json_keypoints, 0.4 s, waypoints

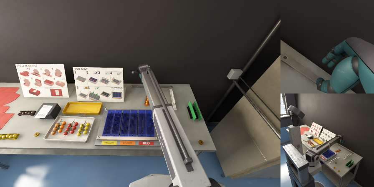R 921 179 110, 0 0 -100, 100 1 0, 34, tips 16 23 122, 24 72 123, 7 72 123, -9 32 78, -18 32 70. Base. Head 1 46. Camera 35 174 832, 70 2 -72, 3 -100 0
{"arm": {"points": [921.3, 179.5, 229.7, 894.2, 179.1, 109.8, 948.0, 179.6, 109.7], "thumb": [15.5, 23.2, 121.6], "index": [23.9, 71.9, 123.0], "middle": [6.5, 72.2, 122.7], "ring": [-9.1, 31.6, 78.0], "little": [-18.4, 31.8, 69.9]}, "base": [0.0, 0.0, 0.000], "head": [0.025, 0.800]}

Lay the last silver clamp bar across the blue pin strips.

{"arm": {"points": [937.0, 81.4, 172.3, 909.7, 81.1, 52.4, 963.8, 81.1, 52.3], "thumb": [15.4, 23.4, 121.6], "index": [23.9, 71.3, 123.0], "middle": [6.5, 72.6, 122.6], "ring": [-9.2, 31.5, 77.4], "little": [-17.9, 32.0, 70.2]}, "base": [0.0, -0.2, 0.000], "head": [0.027, 0.800]}
